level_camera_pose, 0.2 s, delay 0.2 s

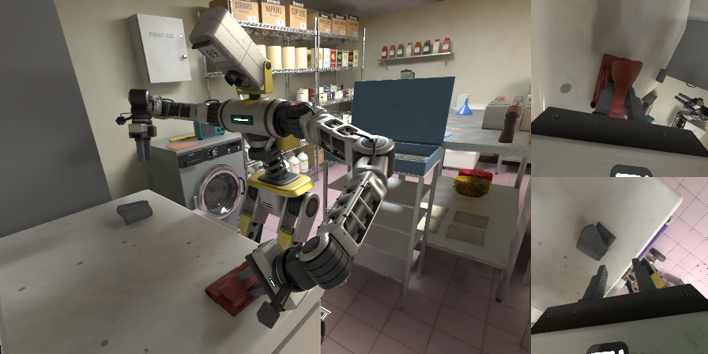R -455 236 925, -6 98 -16, -4 16 99, 44. L -64 378 422, -65 59 48, -48 -81 35, 24. Base. Camera 1266, -2 34 94, 100 6 0
R386559481494598484496516599044 L484594356435559548452419535024 B500500500

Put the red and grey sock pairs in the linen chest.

L485591355435559548452419535030
